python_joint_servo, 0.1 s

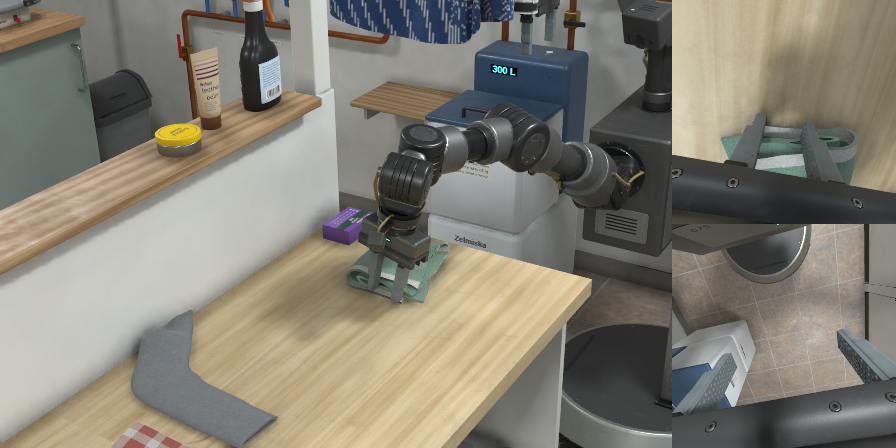R joints 159 -6 -121 67 66 107 -57, 312 50 207, 0 0 -100, 0 100 0, 110. L joints 170 52 118 37 -31 84 -21, 199 885 20, 18 5 -98, 98 -10 17, 38. Torso joints 368. Camera -604 2133 879, 52 -73 -44, -82 -57 -4
right.servo_j([2.772, -0.101, -2.110, 1.171, 1.153, 1.861, -0.993])
right.gripper.move(0.110)
left.servo_j([2.969, 0.909, 2.052, 0.653, -0.549, 1.467, -0.360])
left.gripper.move(0.038)
torso.move(0.368)

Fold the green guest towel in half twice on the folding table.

left.servo_j([2.957, 0.918, 2.056, 0.634, -0.552, 1.492, -0.450])
left.gripper.move(0.034)
